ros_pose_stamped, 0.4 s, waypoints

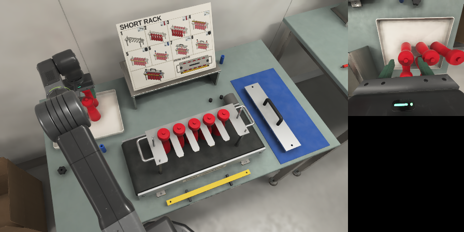R 758 -56 170, 0 0 -100, 17 98 0, 64. Base. Camera 40 -63 1082, 42 -26 -87, -51 -86 1
pose: {position: {x: 0.7584, y: -0.0562, z: 0.1702}, orientation: {x: -0.087, y: -0.996, z: 0.001, w: 0.002}}
gripper: {position: 0.0640}
base: {forward: 0.0000, left: 0.0000, turn_left: 0.000}

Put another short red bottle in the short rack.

pose: {position: {x: 0.7576, y: -0.0551, z: 0.1473}, orientation: {x: -0.087, y: -0.996, z: 0.001, w: 0.001}}
base: {forward: 0.0000, left: 0.0001, turn_left: 0.000}
